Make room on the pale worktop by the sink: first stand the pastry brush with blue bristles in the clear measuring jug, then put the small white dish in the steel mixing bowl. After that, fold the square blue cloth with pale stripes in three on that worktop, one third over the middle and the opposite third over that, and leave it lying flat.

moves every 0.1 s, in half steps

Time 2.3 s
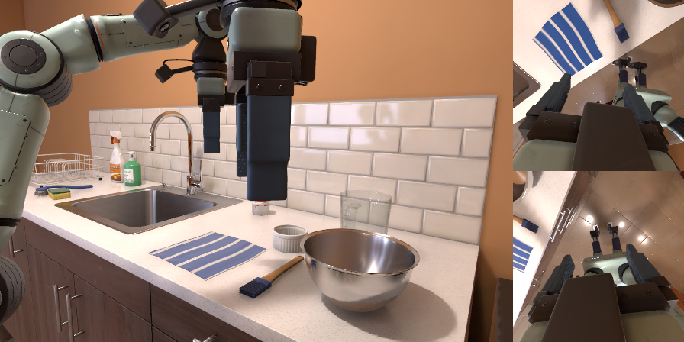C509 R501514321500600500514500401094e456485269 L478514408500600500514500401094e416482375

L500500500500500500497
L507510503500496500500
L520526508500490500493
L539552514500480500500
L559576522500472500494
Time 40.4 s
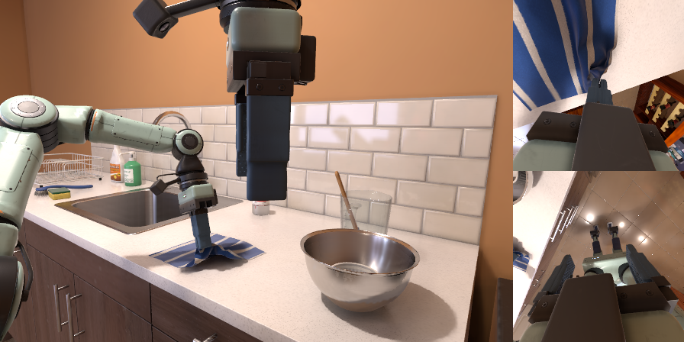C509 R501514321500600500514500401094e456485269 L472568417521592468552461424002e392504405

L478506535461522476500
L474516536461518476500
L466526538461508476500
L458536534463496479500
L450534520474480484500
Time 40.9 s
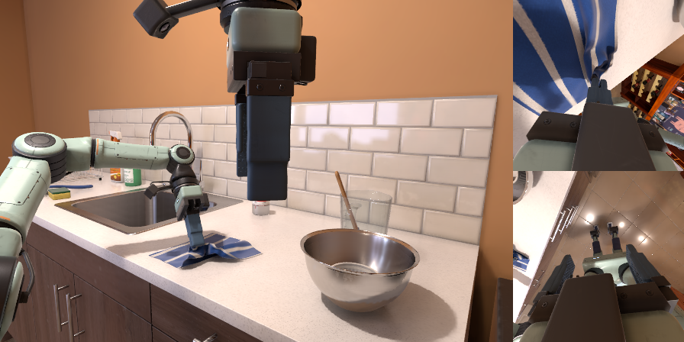C509 R501514321500600500514500401094e456485269 L466571425531576443536435433002e387521415

L448530499485466489500
L450520481494456495500e401494452
L458514471499452498500
L465510468500454500500
L472510471500458500500
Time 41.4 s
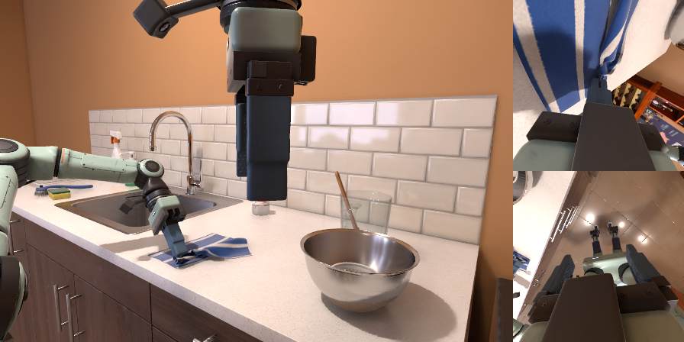C509 R501514321500600500514500401094e456485269 L457576422549571449549430448002e369522408

L481508479498470501500
hold
hold
hold
hold
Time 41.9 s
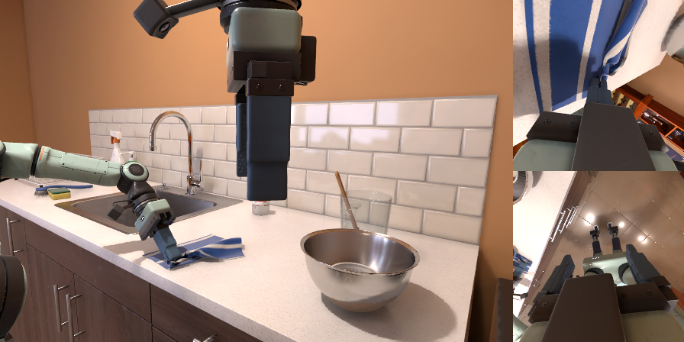C509 R501514321500600500514500401094e456485269 L455577420555571456555429456002e364519402

hold
L503480500505500504500
L504460499509500509500
L510436498514500517500
L517424493520500525500
L524424488523500530500
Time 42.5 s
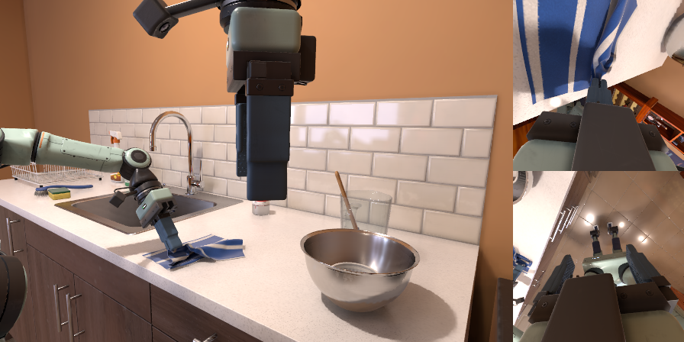C509 R501514321500600500514500401094e456485269 L456569420550577460560436451002e367511399

L531434481527500535500
L540458470528500537500
L547482462528500537500e582428464
L552508456528500537500e588438468
L556528454528500537500
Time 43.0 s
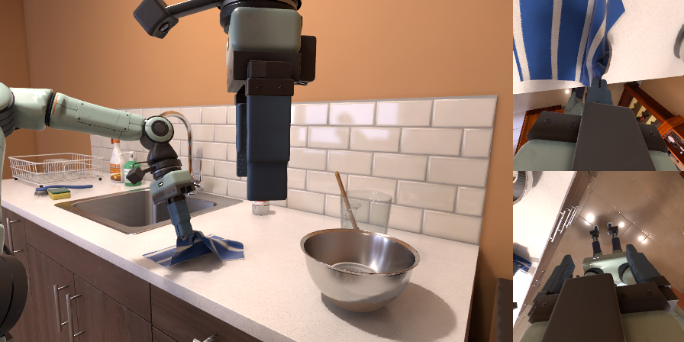C509 R501514321500600500514500401094e456485269 L463561414529593477572463442002e382495390

L553544453527500535500
L551554455526500533500
L548562457523500530500
L543568460521500527500
L540564463518500522500
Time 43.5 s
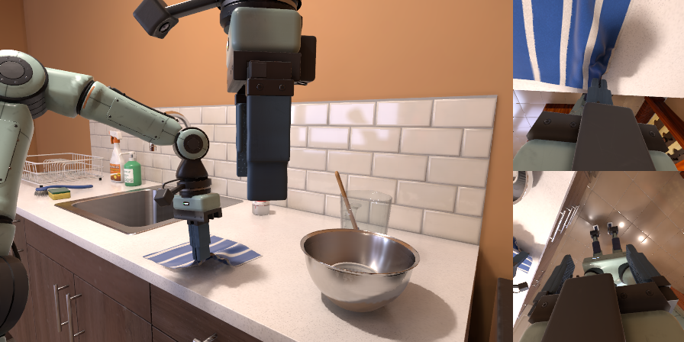C509 R501514321500600500514500401094e456485269 L473571405507600493578490438002e403486384

L535554466514500517500
L524534476
hold
hold
L502500499
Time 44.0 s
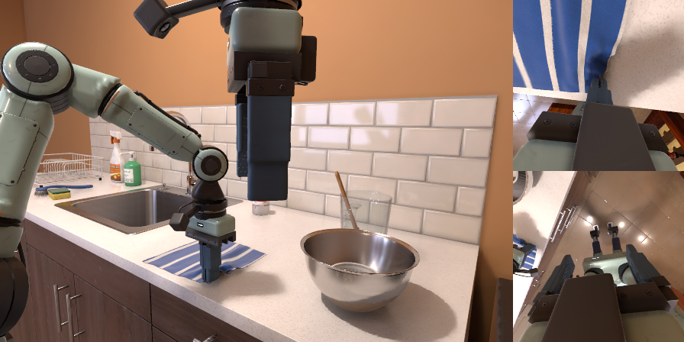C509 R501514321500600500514500401094e456485269 L478578400500600500578500437002e415484381

hold
hold
hold
L503498498500500500513
L508494494500500500526
L513492491
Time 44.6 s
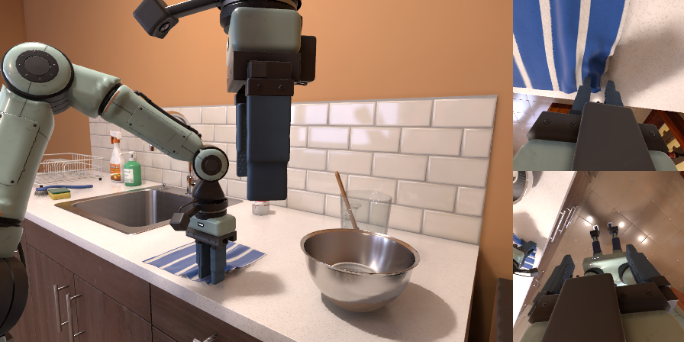C509 R501514321500600500514500401094e456485269 L478578400500600500578500437028e415484381

L515490490
L510476493
L503458498500500500504
L493430515
L483412531500500500508
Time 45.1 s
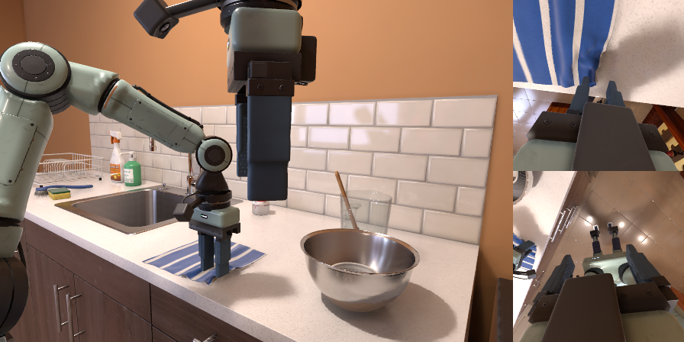C509 R501514321500600500514500401094e456485269 L480572399500600500578500437032e413484381

L472406554
L462408571500500500508
L454414581e460508516
L450416586500500500508e466508514
L450418586e476506512
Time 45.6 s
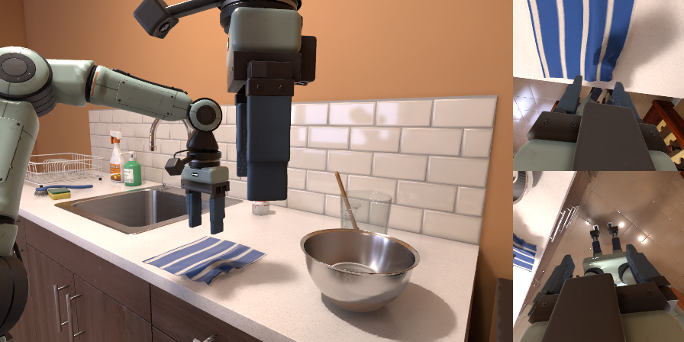C509 R501514321500600500514500401094e456485269 L473554412501600500578499437056e404486384

L453422584501500502504e490504507
L460432572
L468448556
L481468535
hold
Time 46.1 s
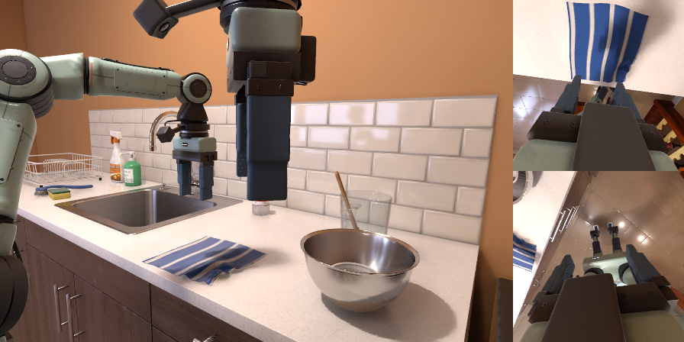C509 R501514321500600500514500401094e456485269 L466541426500600500578500437060e403486385

L497494507
hold
hold
hold
L500518517500506500496
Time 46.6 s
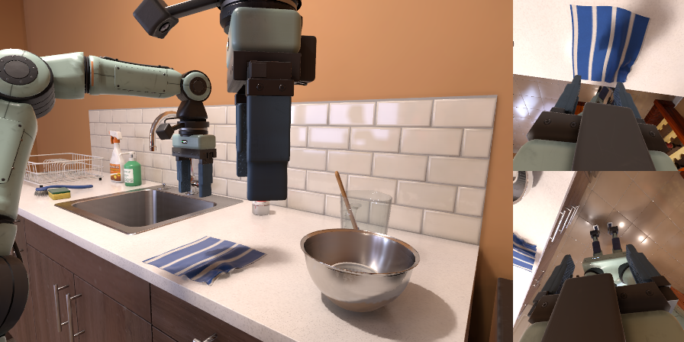C509 R501514321500600500514500401094e456485269 L465541427500600500578500437057e403486385

L499536537500514500489
L499564564500526500500
L498580584500534500493
L496586593500536500500e655500463
L498584594502534499500e672518470
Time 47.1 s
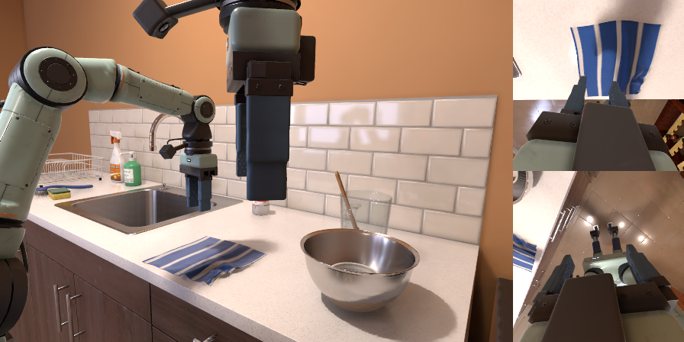C509 R501514321500600500514500401094e456485269 L465553439500600499565499424042e417485382

L497586597503534498493
L497596604502536499500
L498594602502536499497
L497584587500532500500
L497562563502524499500
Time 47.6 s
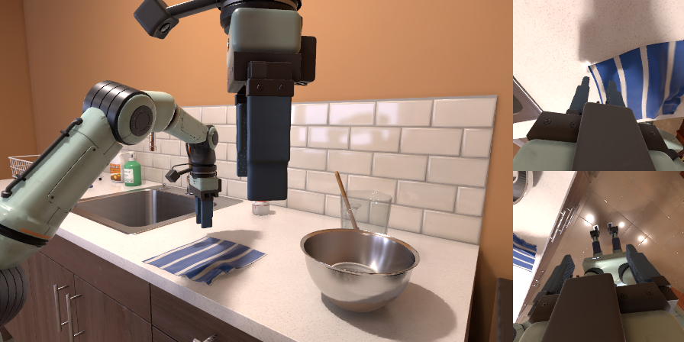C509 R501514321500600500514500401094e456485269 L465570458499600500546500411032e443497386

L498536536
hold
L501504504500502500500
hold
hold
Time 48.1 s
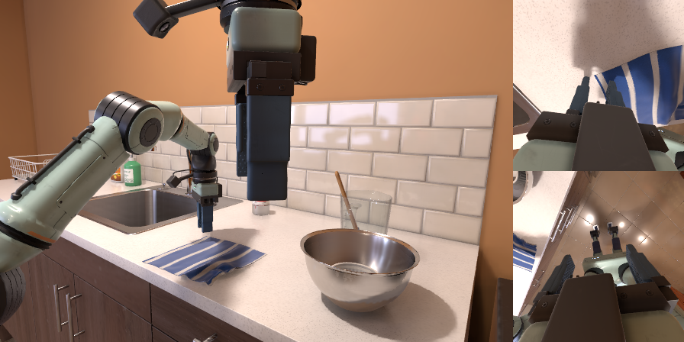C509 R501514321500600500514500401094e456485269 L465573461500600500542500409032e445501390

hold
L500514503
L501528504
L501538504
L500538503500500500491
L500526497
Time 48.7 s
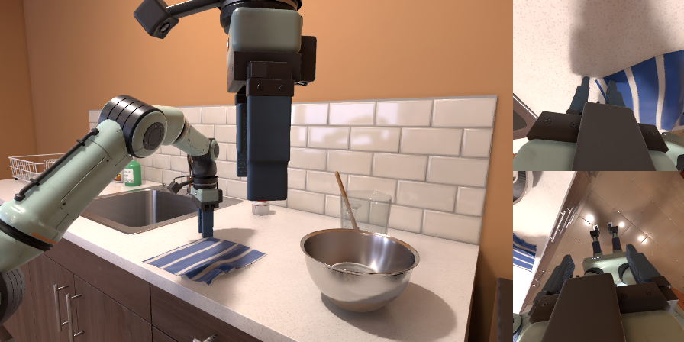C509 R501514321500600500514500401094e456485269 L465578462500600500542500409028e447503391

L503514493500500500486
L505506489
L508506487500500500493
L509506484500500500493
L509506484500500500495
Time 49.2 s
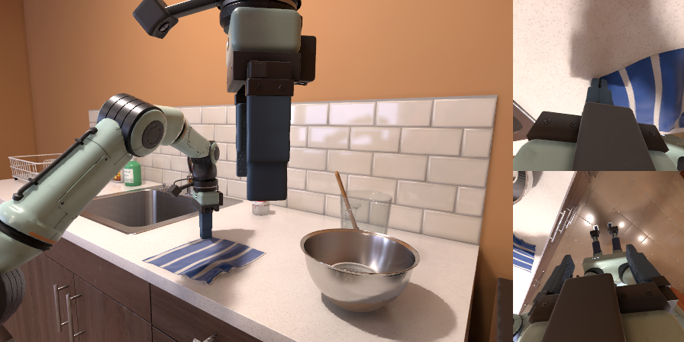C509 R501514321500600500514500401094e456485269 L466579460500600500542500409003e446502390

hold
hold
hold
hold
L504494492511500505500
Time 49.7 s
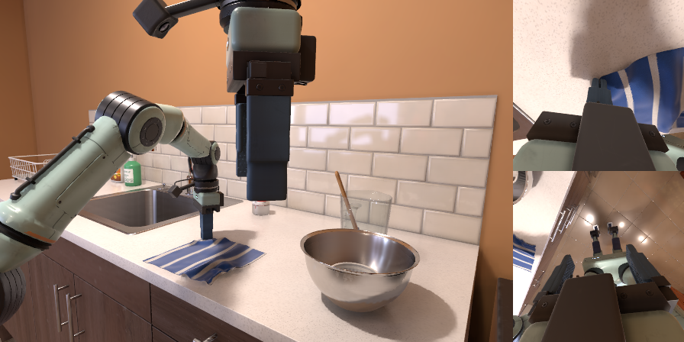C509 R501514321500600500514500401094e456485269 L466579459500600500543500409002e446501389

L505482487522500511500
L508470480534500518500
L508464477541500520500e497452426
L512470475542500522500
L513476474544500521500
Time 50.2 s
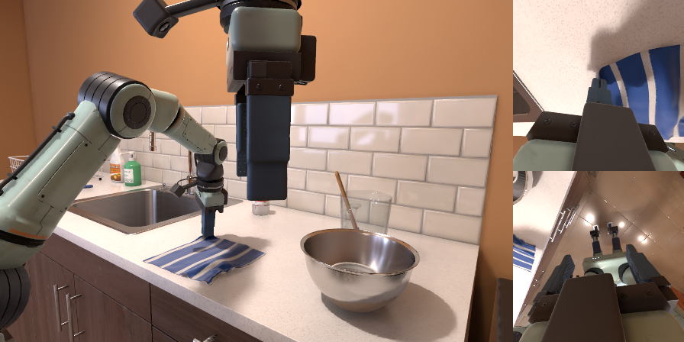C509 R501514321500600500514500401094e456485269 L467574455490597521541523412002e445493378

L515484472544500521500
L515488470544500521500
L516492467545500522500
L518496466545500522500
L520500462545500522500
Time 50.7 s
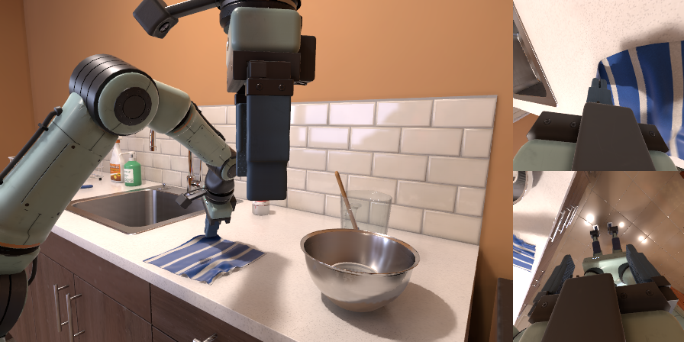C509 R501514321500600500514500401094e456485269 L470572449477585548536553424002e454492360

L523506460542496522500
L525510456538494520500
L526514457534490518500
L522512468524492513500
hold
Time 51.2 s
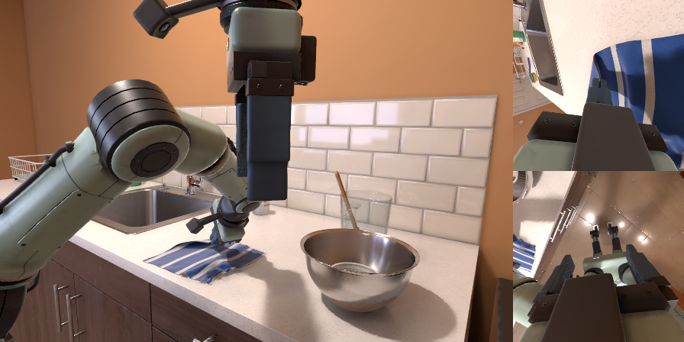C509 R501514321500600500514500401094e456485269 L475574442466567566531574440002e469504339

hold
hold
L500502500
hold
L506500498500494500500
L515500497500482500500
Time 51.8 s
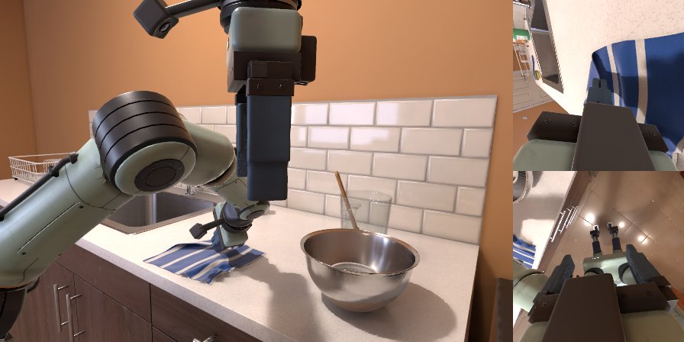C509 R501514321500600500514500401094e456485269 L476575441464564567530577443002e470506338

L527500496500468500500
L535500498500458500500
L539502500500454500500
L537502504500454500500
L529502504500462500500
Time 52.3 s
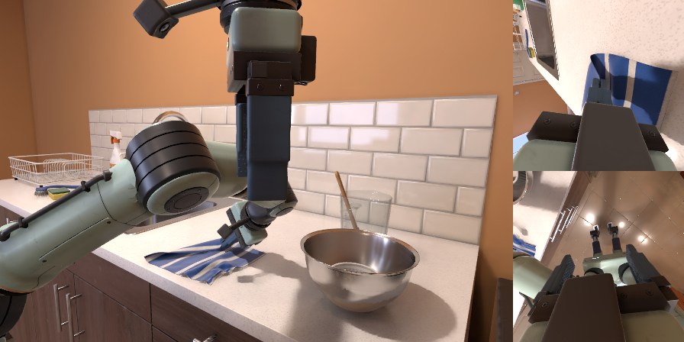C509 R501514321500600500514500401094e456485269 L482574440448564556544577453002e477515345

hold
hold
hold
hold
hold
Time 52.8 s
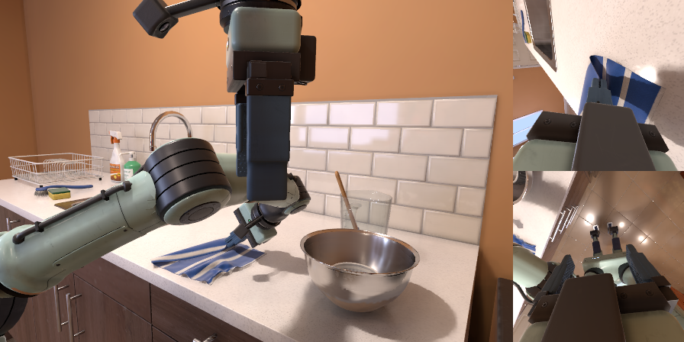C509 R501514321500600500514500401094e456485269 L484575440442564550548577458002e479519350

L509502509498488497500
L517504517495476493500
L523506526493466490500
L522508528493464490500
L517506520494474492500
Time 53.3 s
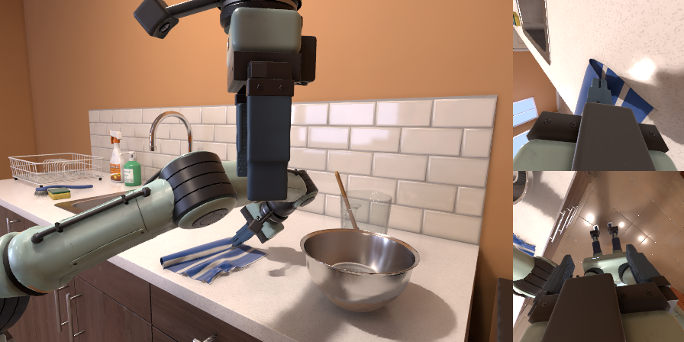C509 R501514321500600500514500401094e456485269 L487575444438568538558573464002e480524360

hold
hold
L500500500
hold
hold
L499504498
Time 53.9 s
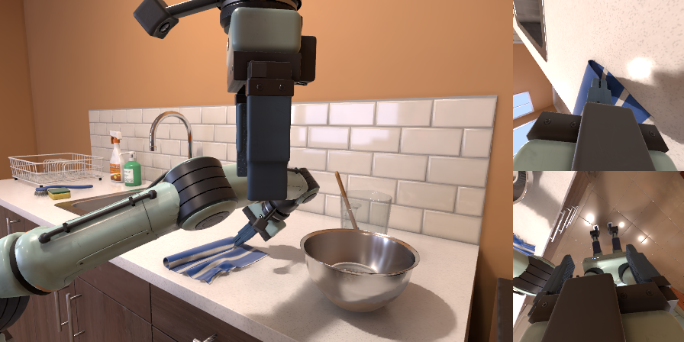C509 R501514321500600500514500401094e456485269 L488576445437570535561572466002e480526365

L499506498500500500514
L496504501
L492498503500500500514
L491494504
L494496502499500498500
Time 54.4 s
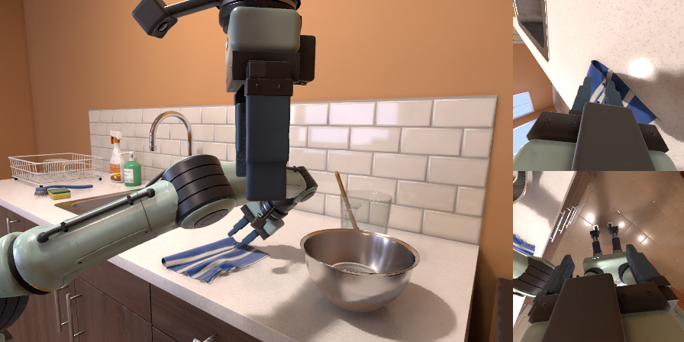C509 R501514321500600500514500401094e456485269 L487575445437569535561572466028e480526365

L505486497494500492500
L519474489490502482500
L531458481481504469500
L532450475475506457500
L508448470467508450500
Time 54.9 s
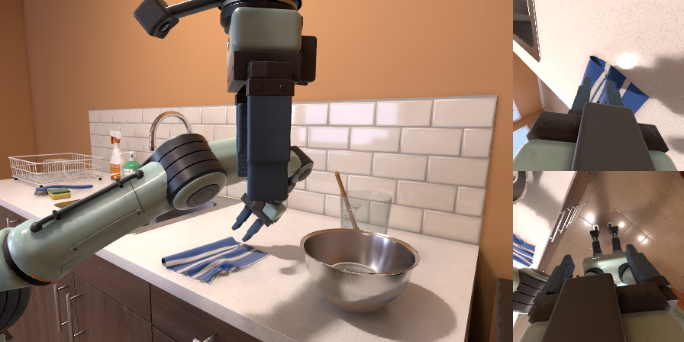C509 R501514321500600500514500401094e456485269 L491569442450582528571557458029e476518366

L477452460468510447500e415376486
L438460446467510450500e389362470
L410470434471512455493e364360463
L392488426474510459500e349372466
L385506426476510466489e355396467
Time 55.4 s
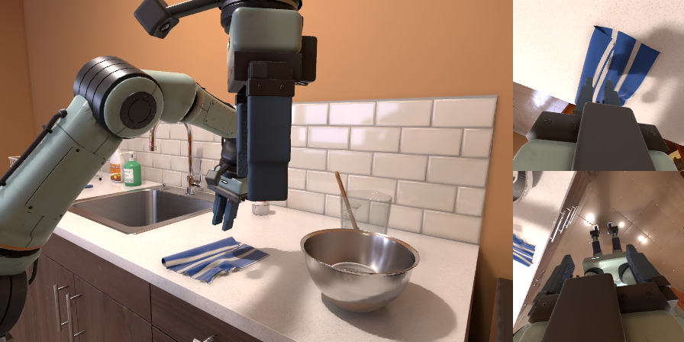C509 R501514321500600500514500401094e456485269 L477562431482597513580522444011e454492361

L384526428479508470500e374424463
L386538428480508475497e403448458
L399540436484506477500e431466458
L417532448487506482500
L445520467492504489500
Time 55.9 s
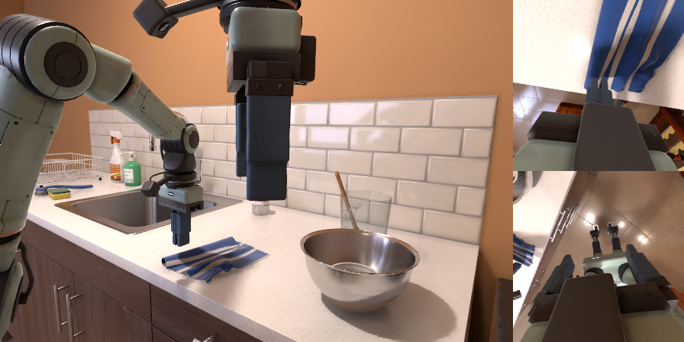C509 R501514321500600500514500401094e456485269 L458568420498600502579503439005e435481354

L473510482
hold
hold
hold
L496518505
L497536509
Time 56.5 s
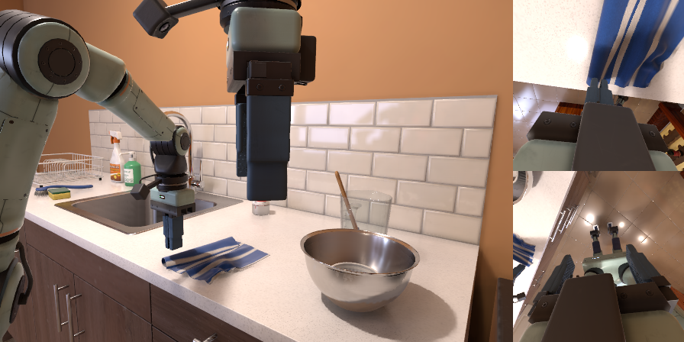C509 R501514321500600500514500401094e456485269 L455569418500600500579500438005e433480353

L498550511
L503552508
L512538499
L521524492
L530512487500500500497
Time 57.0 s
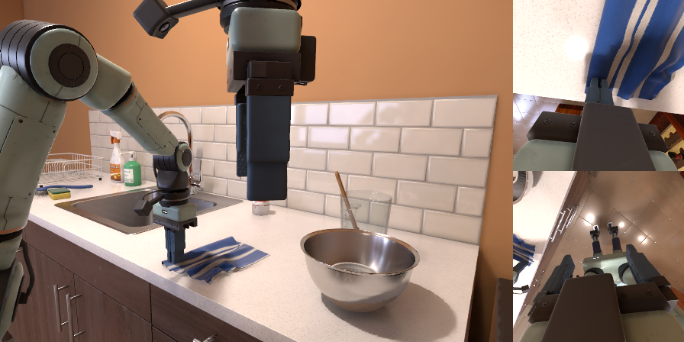C509 R501514321500600500514500401094e456485269 L456578419500600500579500438005e433481358

L536506485
L536504485500498500507
L534502486
L525500490e500500503
Le495498503
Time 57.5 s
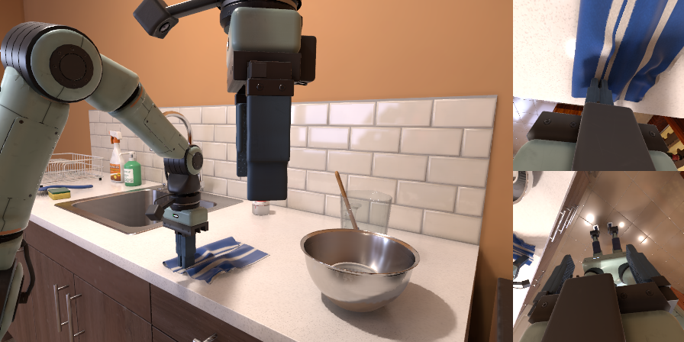C509 R501514321500600500514500401094e456485269 L462579416500600500579500439004e435482358

hold
hold
hold
hold
hold
L492496506
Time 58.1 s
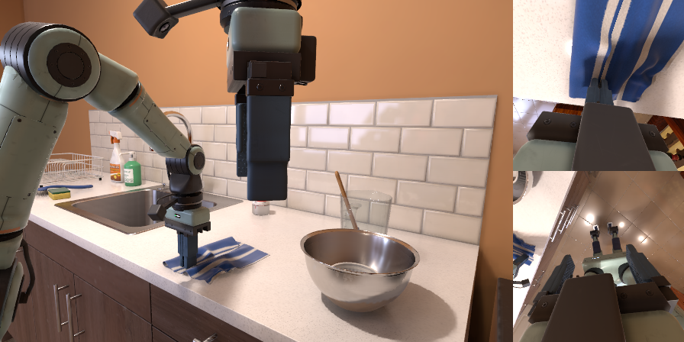C509 R501514321500600500514500401094e456485269 L463578416500600500579500439004e434481358

L486490512
L482492520
L482496523
L485506518
L492512510
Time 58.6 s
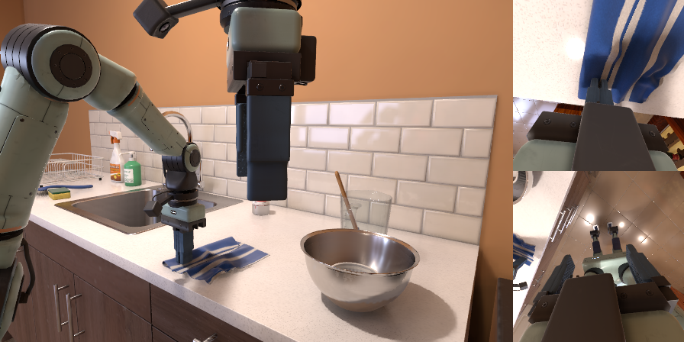C509 R501514321500600500514500401094e456485269 L460578419500600500579500439004e433481360

L507512500
L516508491
L524504488
L524502486
L519502489
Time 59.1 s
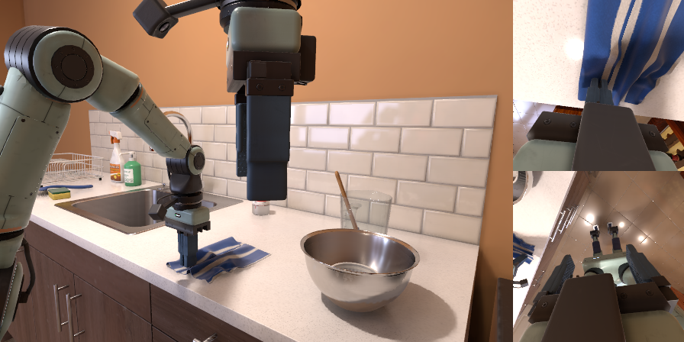C509 R501514321500600500514500401094e456485269 L463579418500600500579500439004e433482361

hold
hold
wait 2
L495502503
L489502508
L482502513
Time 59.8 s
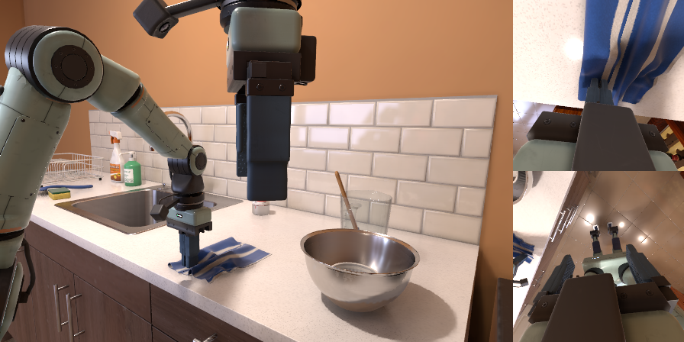C509 R501514321500600500514500401094e456485269 L463579417500600500579500439004e434482361

L477502516
L477502516
L477500516
L484494511
L489488508
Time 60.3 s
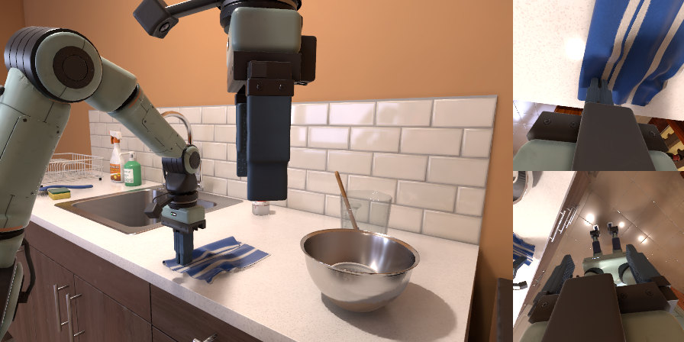C509 R501514321500600500514500401094e456485269 L459579420500600500579500439004e432482362

L495484503
L497482502
L498486501
hold
hold
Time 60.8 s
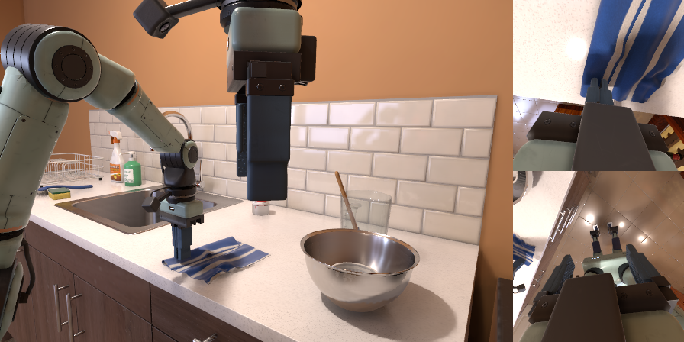C509 R501514321500600500514500401094e456485269 L459576421500600500579500439004e433481360

hold
L487500509500500500505
L475502520500500500495
L463504528
L462506529
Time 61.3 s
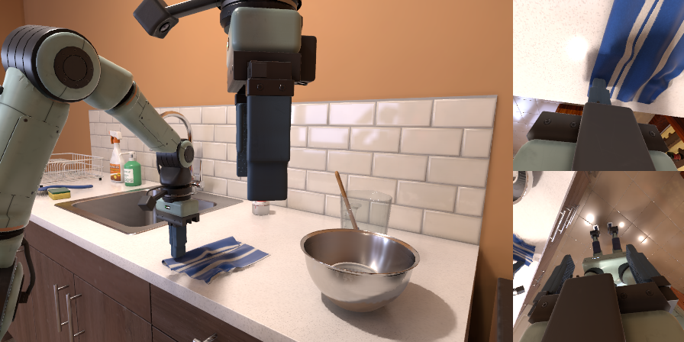C509 R501514321500600500514500401094e456485269 L455576424500600500579500439000e432481362

L472512522
L485516513
L500514500
L511508492
L521504485
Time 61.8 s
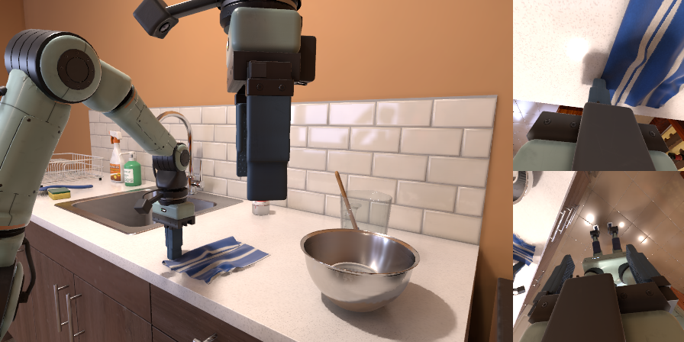C509 R501514321500600500514500401094e456485269 L453578425500600500579500439000e431482365

L525500483
L526500482
L525500483
hold
L510500493
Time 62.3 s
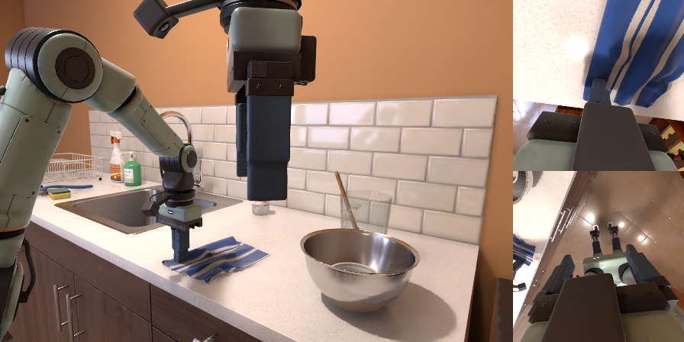C509 R501514321500600500514500401094e456485269 L458578422500600500579500439000e432482363

hold
hold
hold
L502484499500502500500
L504470495500504500510
L520466476500518500509
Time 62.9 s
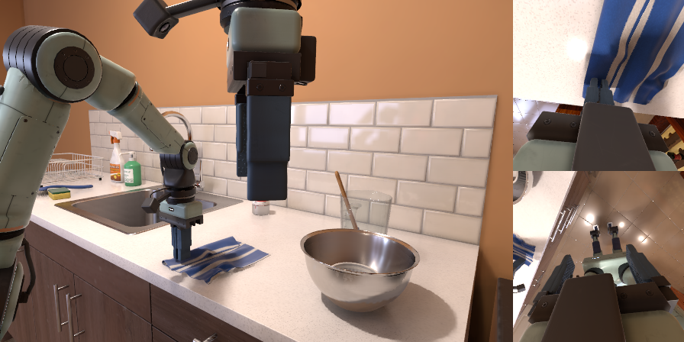C509 R501514321500600500514500401094e456485269 L458577422500600500579500438006e433481362

L540472453500534500512e499492460
L558484433500548500500
L567494421500556500509
L571500416500560500500
L571502416500560500505
